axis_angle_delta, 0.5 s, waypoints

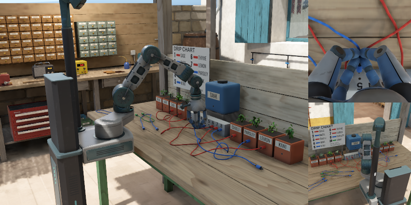R 585 -26 892, 6 0 -100, 69 72 5, 6, tips 0 -12 158, 13 0 158, 0 13 158, -12 0 158. Base. Camera -435 -1427 1466, 45 86 -24, 88 -48 -3

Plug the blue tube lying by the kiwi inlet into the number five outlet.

position: 2.6 -0.1 -0.2; rotation: -0.06 -0.48 0.88 2.9; gripper: 0.0; thumb: 0.0 0.6 -0.3; index: -0.9 0.0 -0.5; middle: 0.0 -0.8 -0.4; ring: 0.8 0.0 -0.4
base: 0.0 0.0 0.0
